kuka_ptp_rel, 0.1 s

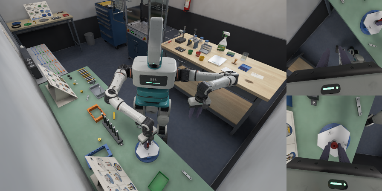R joints 95 7 -103 71 -81 80 -165, 512 -6 939, -1 0 -100, -73 68 1, 29. L joints 128 67 -104 119 -67 101 -115, 355 295 1113, 0 0 -100, 21 -98 0, 38. Torso joints 399. Base. Camera 1008 19 1935, -70 -8 -71, -11 99 0

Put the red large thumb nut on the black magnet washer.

R: PTP_REL {A1 -0.08, A2 -0.04, A3 -0.05, A4 0.10, A5 -0.08, A6 -0.10, A7 0.14}
R: GRIP(0.0)
